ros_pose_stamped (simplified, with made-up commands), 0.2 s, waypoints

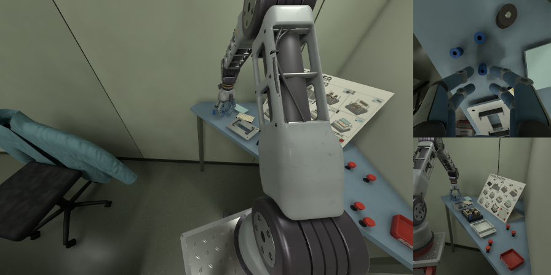R 919 -143 36, 0 0 -100, 12 -99 0, 28, tips 19 -22 147, 18 22 147, -18 21 146, -18 -22 147. Base. Camera 307 166 527, 65 -21 -73, -30 -95 0
pose: {position: {x: 0.9190, y: -0.1428, z: 0.0355}, orientation: {x: -0.998, y: -0.059, z: 0.002, w: 0.002}}
gripper: {position: 0.0277}
thumb: {thumb_x: 0.0188, thumb_y: -0.0218, thumb_z: 0.1470}
index: {index_x: 0.0184, index_y: 0.0219, index_z: 0.1468}
middle: {middle_x: -0.0184, middle_y: 0.0212, middle_z: 0.1463}
ring: {ring_x: -0.0184, ring_y: -0.0218, ring_z: 0.1468}
base: {forward: 0.0000, left: 0.0000, turn_left: 0.000}

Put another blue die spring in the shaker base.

pose: {position: {x: 0.9187, y: -0.1438, z: 0.0235}, orientation: {x: -0.998, y: -0.059, z: 0.001, w: 0.002}}
gripper: {position: 0.0276}
thumb: {thumb_x: 0.0188, thumb_y: -0.0225, thumb_z: 0.1469}
index: {index_x: 0.0184, index_y: 0.0222, index_z: 0.1468}
middle: {middle_x: -0.0184, middle_y: 0.0213, middle_z: 0.1463}
ring: {ring_x: -0.0184, ring_y: -0.0214, ring_z: 0.1470}
